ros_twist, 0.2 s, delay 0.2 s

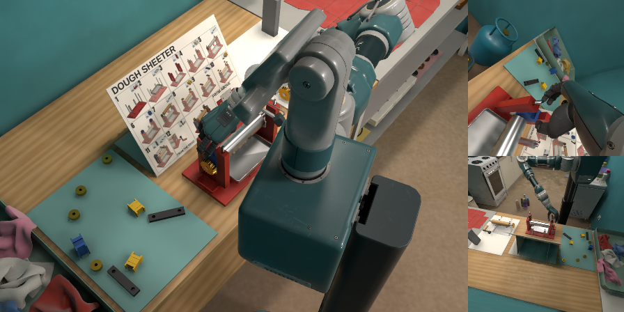R 350 -276 173, 35 -8 -93, 27 96 2, 43, tips 15 18 124, 24 75 125, 6 76 126, -10 40 66, -21 39 60. Base. Camera -39 460 1220, 25 -55 -80, -91 -41 0

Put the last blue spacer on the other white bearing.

twist: {linear: {x: -0.004, y: 0.001, z: 0.071}, angular: {x: 0.00, y: 0.00, z: 0.00}}
gripper: {position: 0.043}
thumb: {thumb_x: 0.000, thumb_y: 0.000, thumb_z: 0.000}
index: {index_x: 0.000, index_y: 0.000, index_z: 0.000}
middle: {middle_x: 0.000, middle_y: 0.000, middle_z: 0.000}
ring: {ring_x: 0.000, ring_y: 0.000, ring_z: 0.000}
little: {little_x: 0.000, little_y: 0.000, little_z: 0.000}
cmd_vel: {linear: {x: 0.000, y: 0.000}, angular: {z: 0.00}}
